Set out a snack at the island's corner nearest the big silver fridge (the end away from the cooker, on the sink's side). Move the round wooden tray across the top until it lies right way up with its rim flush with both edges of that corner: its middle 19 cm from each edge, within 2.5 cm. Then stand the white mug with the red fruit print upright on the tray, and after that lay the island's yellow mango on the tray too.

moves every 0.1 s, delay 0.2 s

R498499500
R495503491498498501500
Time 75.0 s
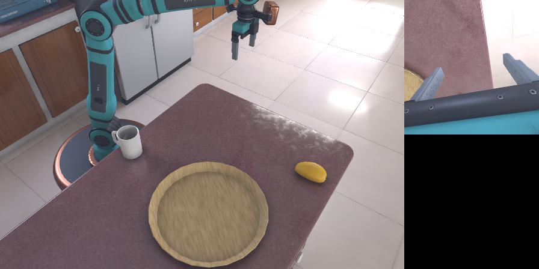C545 R538657520500600500560500580110

R490511478496496503500
R484520461493493505500
R479527448491491506460
R475530439489489507460
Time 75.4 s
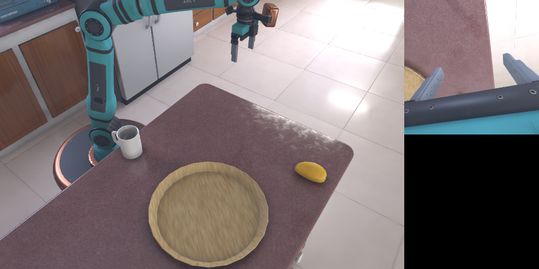C545 R537659516499600498558503581110

R472531435488488507460
R472531434487488507464
R473532434486488507500
R474534435486488507500
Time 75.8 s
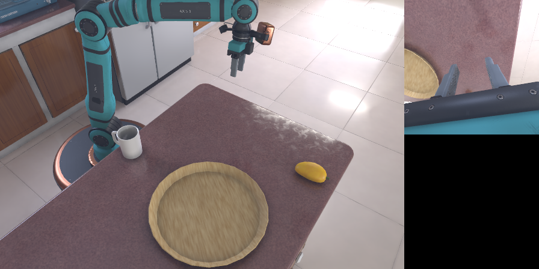C545 R530669498492599486548516586039

R475536435486488506500
R476538436486488505500
R476539437486488505500
R476540439485488505500
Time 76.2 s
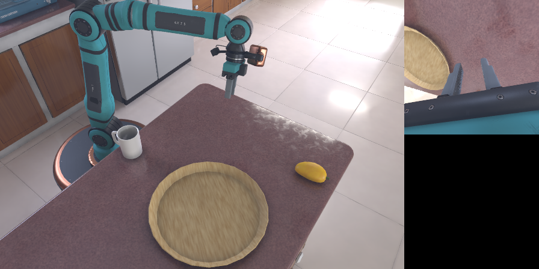C545 R523680477489595471535531588034

R476540440485488504500
R477541443485488503500
R479541446486488503500
R482538452487489502500
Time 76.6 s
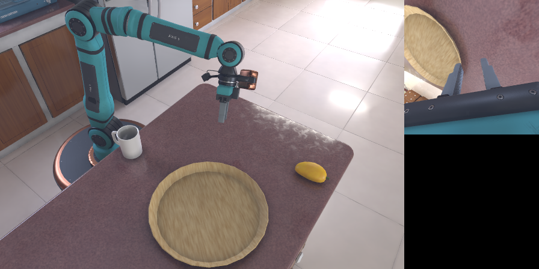C545 R516693458489589456522546586034

R484533459489490502500
R488523470491493501500
R492513483
hold
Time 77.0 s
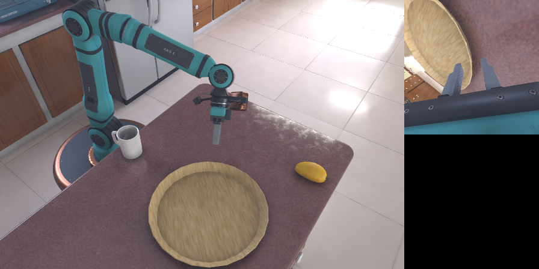C545 R511705443492582443511557581034

R498501498
hold
hold
hold
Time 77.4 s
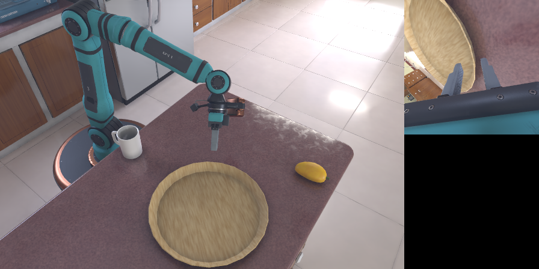C545 R510707440493580440509560579034

hold
R499498500
hold
hold
R498498501
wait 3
R499500499
R499507493
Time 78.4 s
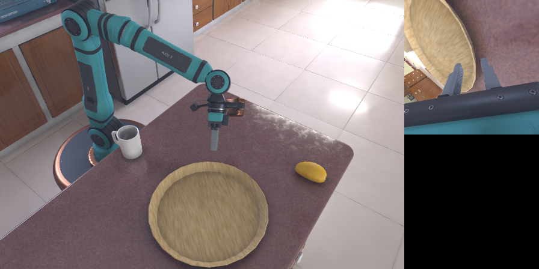C545 R510707440493580440509560579034

R498516487
R498524481
R497528478
R498526479
R498523482
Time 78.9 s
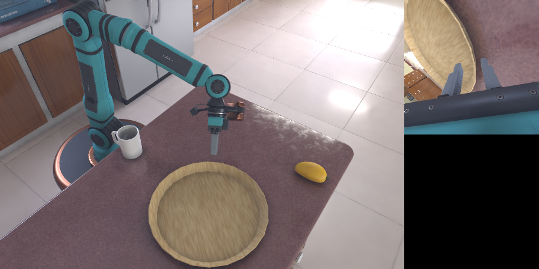C545 R510711437493580440509560579034

R498514488
R498507494
hold
hold
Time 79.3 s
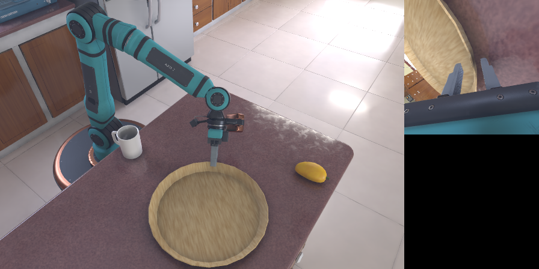C545 R509719431493580440509560580034

hold
R499499500500500500466
hold
hold
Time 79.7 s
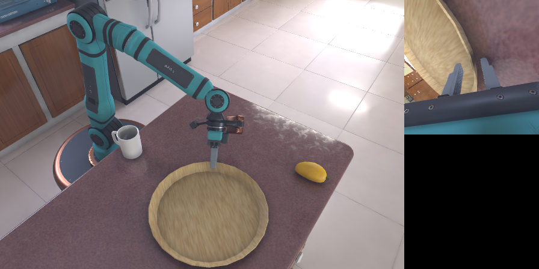C545 R509720431493580440509560579034

hold
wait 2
R500496506
R500494511
R500494517
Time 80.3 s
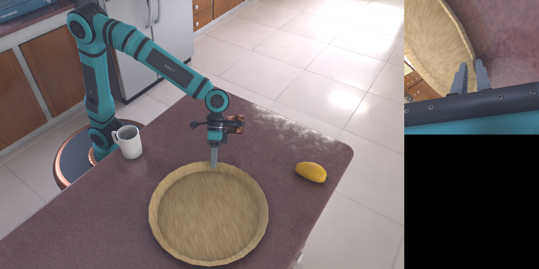C545 R509719431493580440509560580015

R500494519
R499496515
hold
R499498504
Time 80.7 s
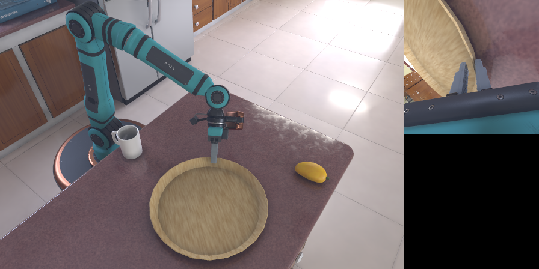C545 R509718435493581441509559580015

hold
R499498501498500500500
hold
hold
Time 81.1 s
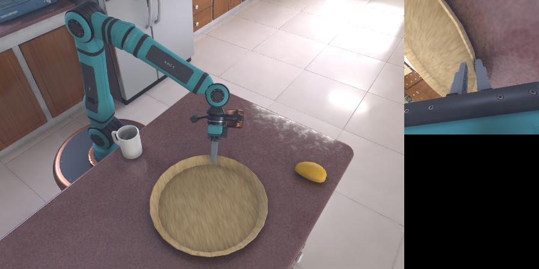C545 R509718437493581441509559580015

R500497514
R501497529
R502496549
R503496561
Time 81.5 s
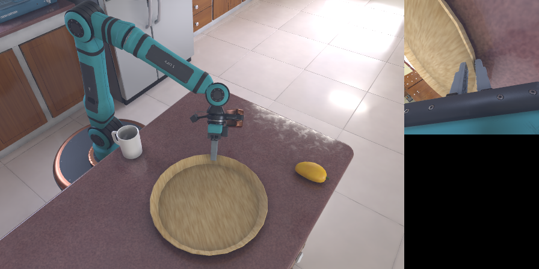C545 R509718439493580441509560580015

R503496569
R502497571
R502498572
R502498572
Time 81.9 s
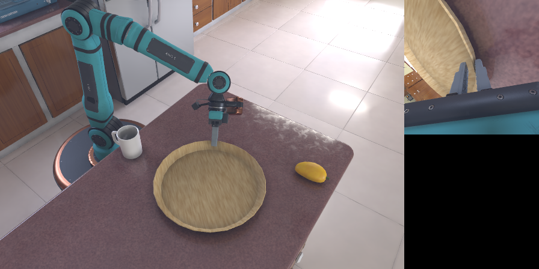C545 R510717457493580440510560579015

R502499573
R501500573
R501500573
R502500572
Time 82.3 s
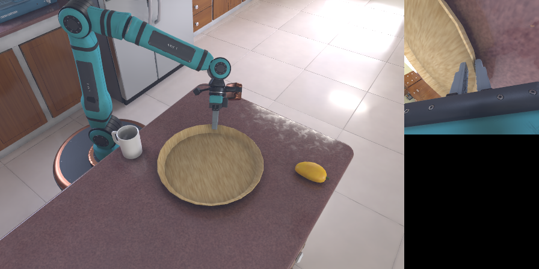C545 R511717480493580440509560579015

R503500573
R503500574
R503499575
R503498576
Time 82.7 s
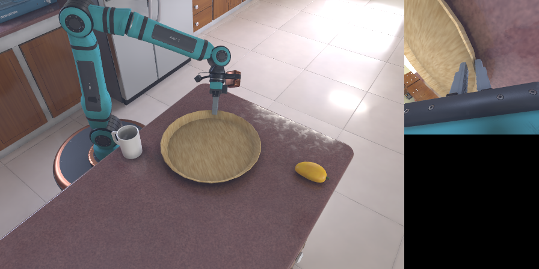C545 R511718502493580440509560579015

R503497574
R502497571
R501497567
R501498561
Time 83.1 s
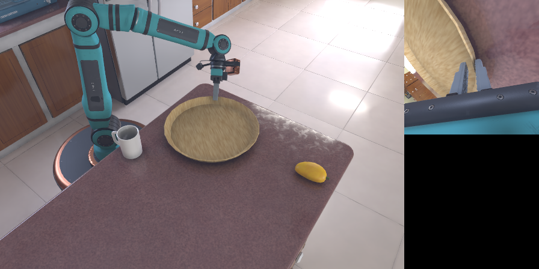C545 R512718526493580440509560579015

R501502550
R501505538
R500504524
hold
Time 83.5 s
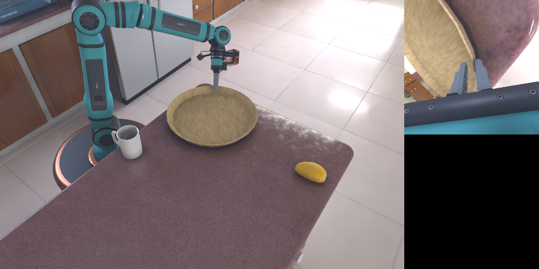C545 R513718544494580440509560579015

hold
hold
hold
R499499500500500500519
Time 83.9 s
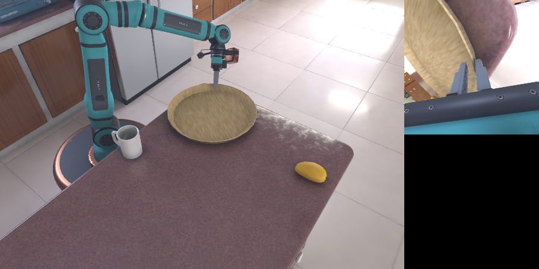C545 R513719548494580441509560580015

hold
hold
hold
hold
hold
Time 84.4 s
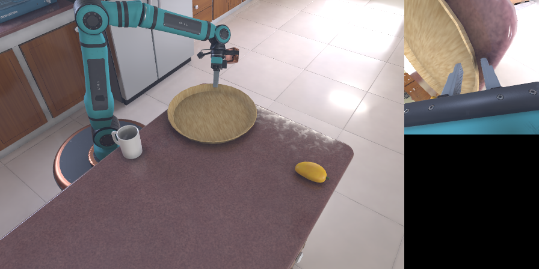C545 R513719549493580441509560580034

R500485508
R500470515
R495456516502500500500
R487450509504500500500
R474457490506500499500
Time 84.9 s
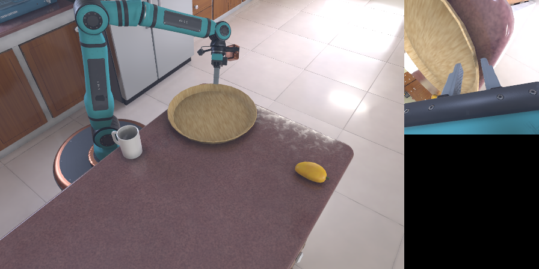C545 R513716550494580441509560580034

R464467470508500499500
R456478454509500499500
R453484446509500499500
R452487444509500498500
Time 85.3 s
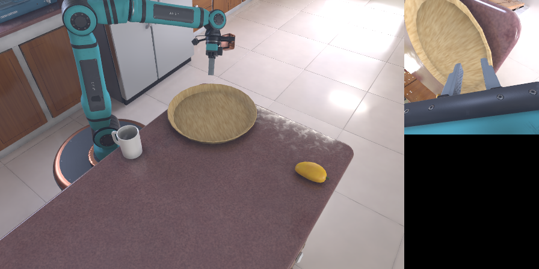C545 R506702548494584446509554584034

R452487445509500498500
R452487446509500498500
R453487446510500499540
R454488446510500499540
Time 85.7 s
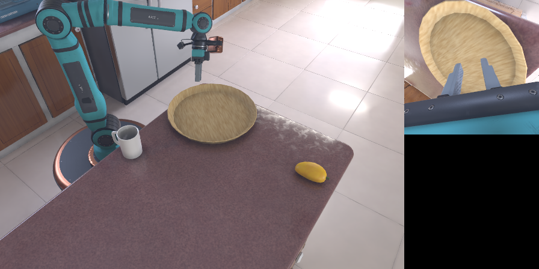C545 R492698530495589455510545589034

R454488446509500499540
R453488446509500499540
R452488446509500499532
R454488446509500498500
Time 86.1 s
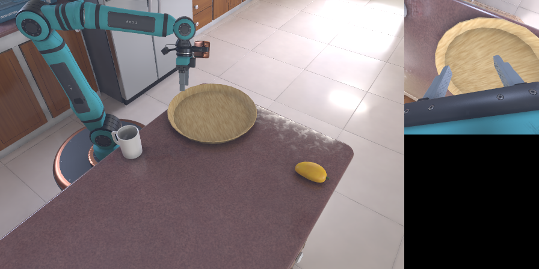C545 R478695513496594465510535593088

R455488445509500498500
R456488446508500499500
R455488447508500499500
R456488449508500499500
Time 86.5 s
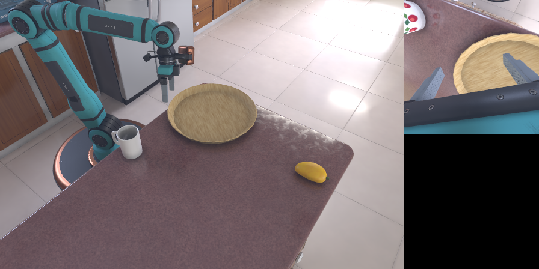C545 R464691496498597476511524596110

R456489450508500499500
R457491451508500500500
R457494450508500500500
R457498449508500500500
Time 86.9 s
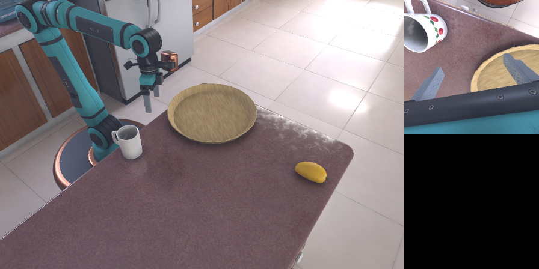C545 R451688479500599485511515598110

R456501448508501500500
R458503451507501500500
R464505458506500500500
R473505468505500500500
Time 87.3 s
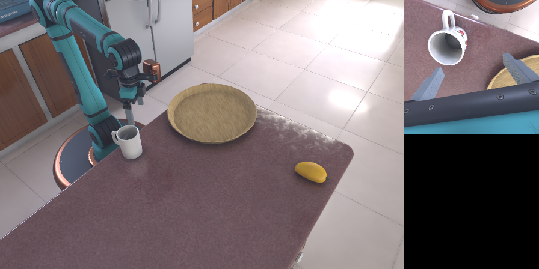C545 R438688464500600495511505599110

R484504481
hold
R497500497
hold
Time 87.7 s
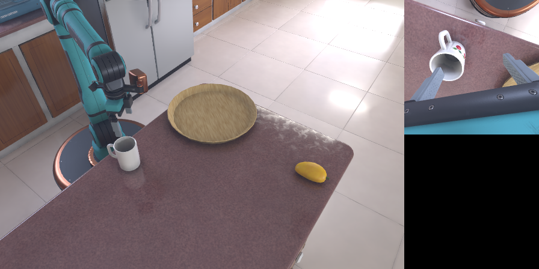C545 R430689454501600500511499599110

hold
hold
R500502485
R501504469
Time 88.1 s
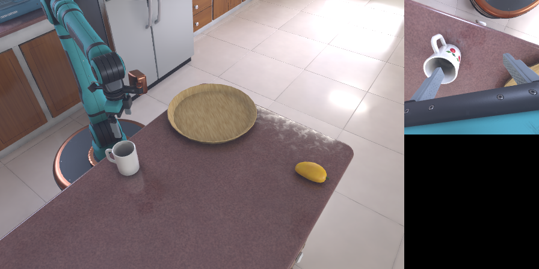C545 R430689453500600500511500599110

R503507454
R504510448
R503517454
R503525464
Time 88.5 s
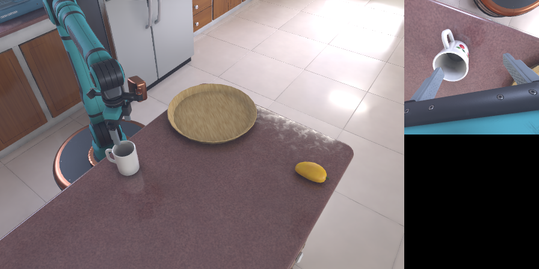C545 R431691444500600501511499599110

R501536479
R500544490
R499545497
R500539500
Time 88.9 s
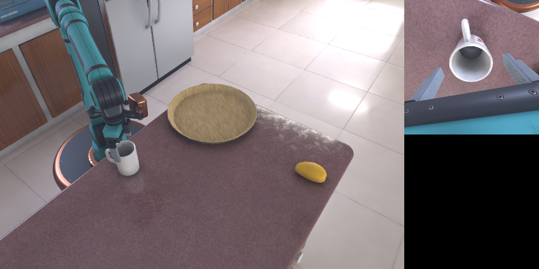C545 R432699433500600501511499599110

R500526501
hold
hold
R499501501500500500491
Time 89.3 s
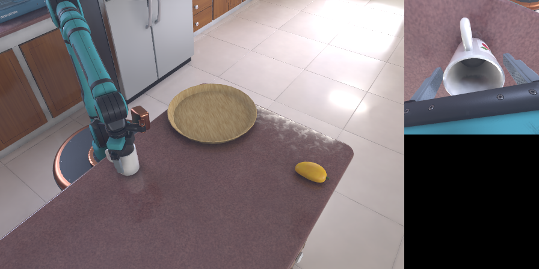C545 R432711432500600500511500599110

hold
hold
hold
R500499501500500500467
hold
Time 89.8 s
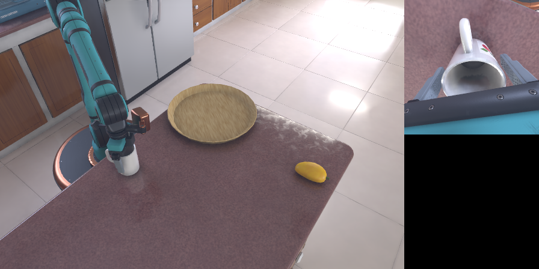C545 R432712432500600501511499599101

hold
hold
hold
hold
hold
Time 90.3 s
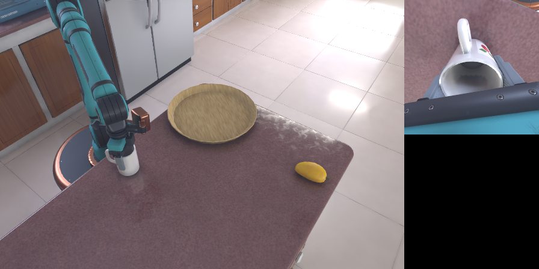C545 R432712432500600500511500599078

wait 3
R500484500
R501468500
R500453500
R500448500
R499461500
R499476500
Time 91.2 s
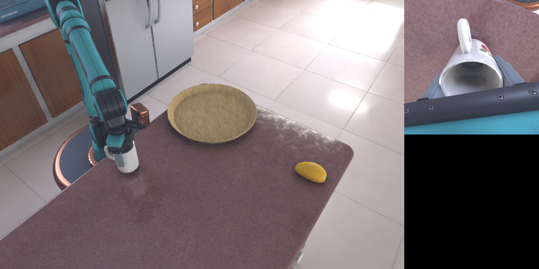C545 R432705432500600501511499599078

hold
hold
hold
hold
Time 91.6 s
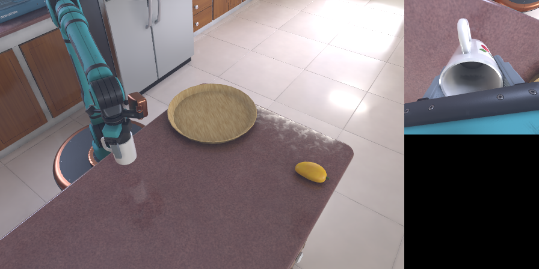C545 R432696432500600501511499599078

R510499512
R522499524
R536500537
R544500545
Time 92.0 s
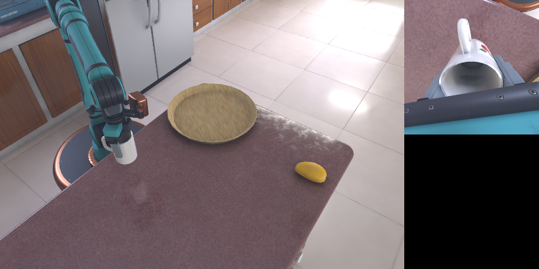C545 R433696433500600501511499599078

R548500550500500499500
R550500551
R550498552
R550497552
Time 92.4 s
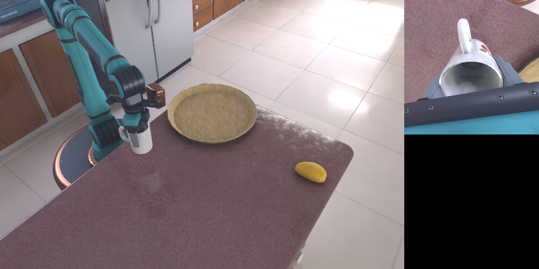C545 R446696447499600500511500599078

R549497553
R549498553
R549498553
R550499553
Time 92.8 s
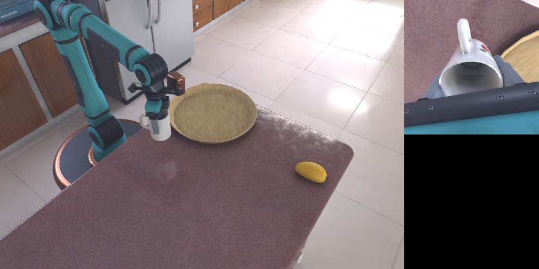C545 R462696463500600500511500599078

R550500553
R549503553
R547509551
R543517547
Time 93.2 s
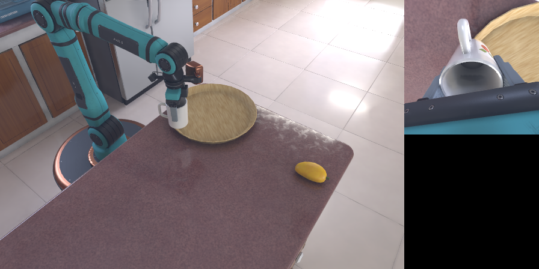C545 R477696479500600500511500599078

R534527536
R523535524
R512535513
R505530506
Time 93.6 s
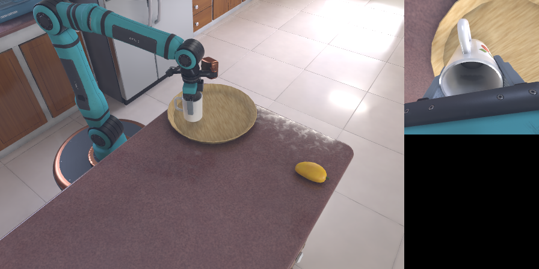C545 R490702492500600500511500599078

R502519503
hold
hold
hold
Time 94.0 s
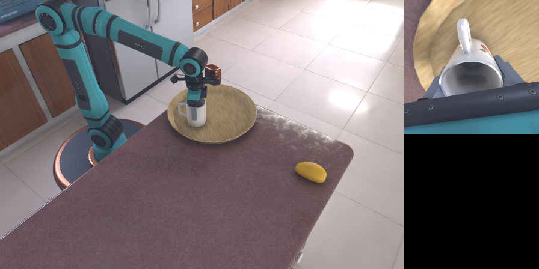C545 R492711495500600500511500599079

R499504500501500500531
hold
hold
hold
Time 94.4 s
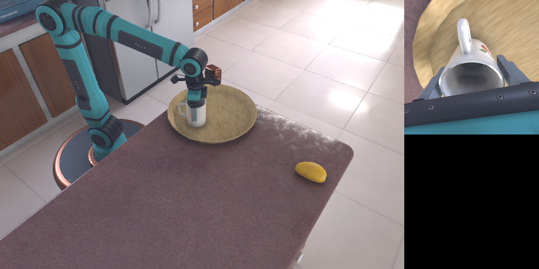C545 R492712495500600500511500599100

hold
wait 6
R499481501
R500462502
R502443501
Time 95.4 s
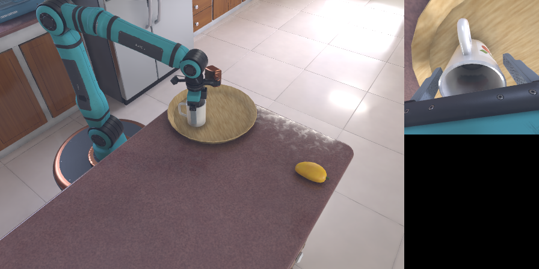C545 R492712495500600500511500599109

R506436497
R521451485500502500500
R537473473500505500500
R551497463500507500500
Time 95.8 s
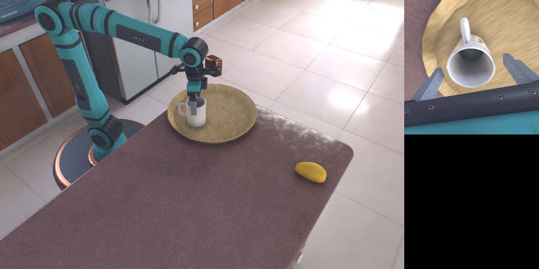C545 R493698495500600500511500599109

R559512458500507499500
R561517455500507499500
R562517454499507499475
R562515455499508499500
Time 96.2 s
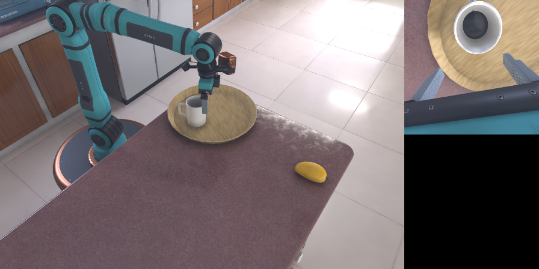C545 R506693486500600501517499599109

R562512455499508499500
R562510455499508499500
R562508454499508499500
R563507454499508499500
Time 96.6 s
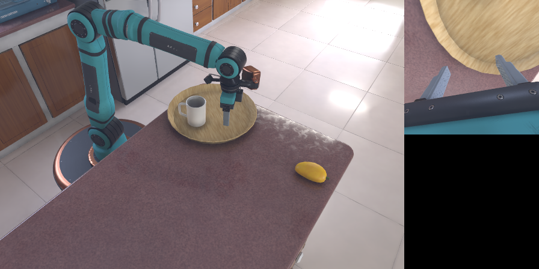C545 R526698472501600500525500597084

R562506453500508498500
R563505452500508498500
R563505452499508498500
R563505453499507499500
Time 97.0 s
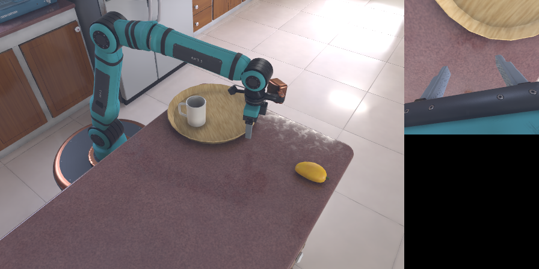C545 R544701459501600500532500595084

R562504454499507499500
R561504456499507499500
R558504458499507499500
R552504463499507499500
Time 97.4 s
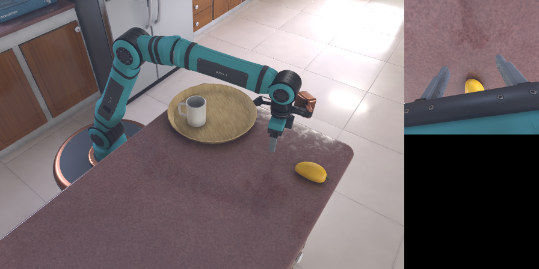C545 R567702443503600499541499591084

R542503469500506499500
R527501480
R514500490
hold
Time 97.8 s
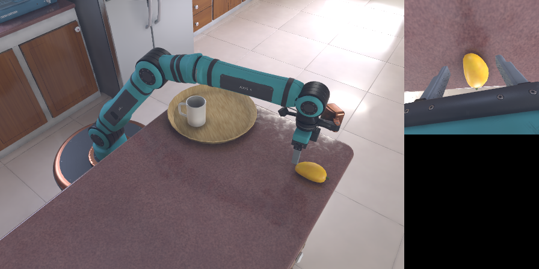C545 R584704431503600499548500588084

hold
hold
hold
R507503495499498499500
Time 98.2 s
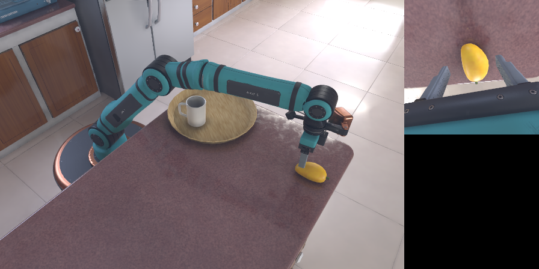C545 R588705429503600499549499587084

R515509490499497498497
R520518488498496498508
R518526489498496498497
R512532493499497498500
R506536496499498498497
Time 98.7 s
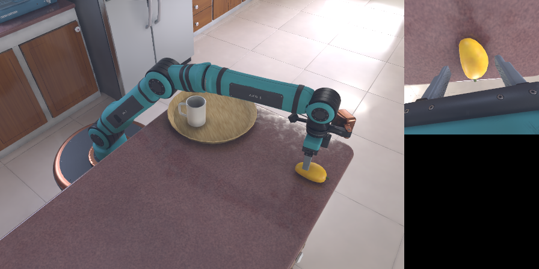C545 R592707427505600498547500588083

R502536498
R499531499500499499497
R498520500
R498510499500500500497
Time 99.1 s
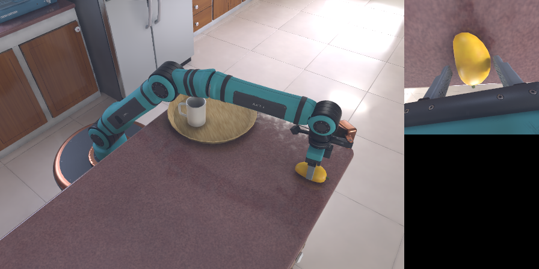C545 R595718425506600497545500589076

hold
R499499500500500500497
hold
R499498500500500500497
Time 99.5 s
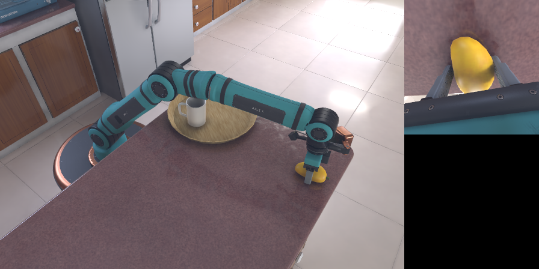C545 R595723425506600497544500590070

hold
R499499500500500500497
hold
hold
